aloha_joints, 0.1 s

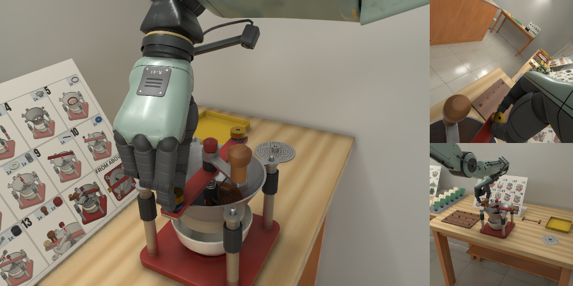R joints -6 47 39 36 -97 -107, 669 171 189, 0 1 -100, -39 92 1, 9, tips 19 36 149, 21 75 150, 8 54 76, -13 51 68. Torso joints 840. Base. Camera 387 444 482, 53 -68 -50, -80 -61 -2
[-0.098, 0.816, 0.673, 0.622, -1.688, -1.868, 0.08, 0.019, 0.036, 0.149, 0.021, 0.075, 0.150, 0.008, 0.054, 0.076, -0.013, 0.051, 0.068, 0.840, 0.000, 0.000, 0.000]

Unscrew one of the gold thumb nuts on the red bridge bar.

[-0.099, 0.798, 0.709, 0.620, -1.688, -1.833, 0.09, 0.019, 0.035, 0.148, 0.021, 0.076, 0.150, 0.008, 0.054, 0.076, -0.013, 0.052, 0.068, 0.840, 0.000, 0.000, 0.000]
